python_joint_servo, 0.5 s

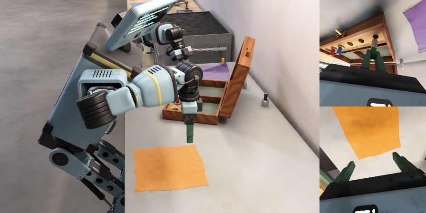R joints 31 108 19 115 114 -97 29, 387 -440 162, 0 0 -100, 0 100 0, 110. L joints 120 74 -72 132 97 -69 4, 442 232 104, 32 -44 -84, 82 58 1, 14. Torso joints 325. Base. Camera 302 -1460 794, -1 88 -47, 100 -1 -4
right.servo_j([0.538, 1.889, 0.332, 1.999, 1.987, -1.697, 0.513])
right.gripper.move(0.110)
left.servo_j([2.094, 1.299, -1.261, 2.308, 1.697, -1.199, 0.074])
left.gripper.move(0.014)
torso.move(0.325)
base.move(0.000, 0.000, 0.000)

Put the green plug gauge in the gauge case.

left.servo_j([2.068, 1.300, -1.271, 2.313, 1.671, -1.180, 0.071])
left.gripper.move(0.000)
